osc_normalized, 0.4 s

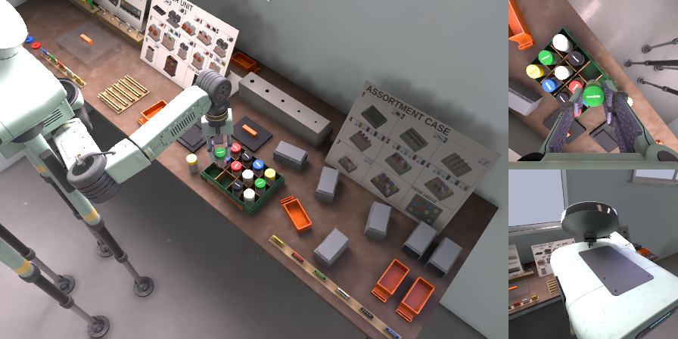R 473 -391 158, -8 -8 -99, -75 66 1, 33. Base. Camera 11 -953 1143, 41 38 -83, 68 -74 0

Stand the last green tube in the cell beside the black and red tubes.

[-0.038, -0.105, -0.090, -0.014, 0.017, -0.051, 0.55, 0.000, 0.000, 0.000]
